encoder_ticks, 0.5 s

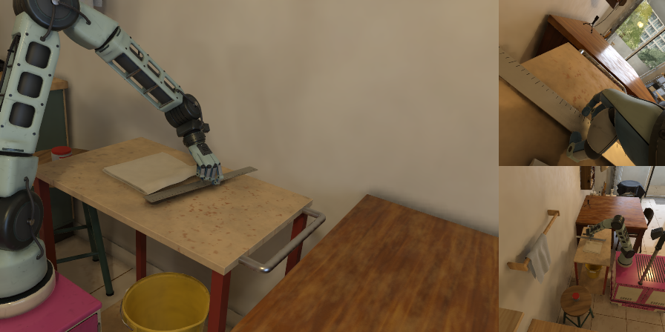R joints -26 20 -42 119 -34 46 108, 741 -260 805, 0 -1 -100, -13 -99 1, 20, tips 14 17 91, 14 60 92, 5 38 53, -8 35 48, -18 35 44. Camera -99 -902 1304, 79 48 -38, 55 -83 10
1756,2276,1571,3407,1659,2572,3276,20,14,17,91,14,60,92,5,38,53,-8,35,48,-18,35,44

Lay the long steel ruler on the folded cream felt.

1747,2244,1568,3387,1657,2617,3257,5,15,28,88,16,48,87,5,38,54,-8,36,48,-18,35,44
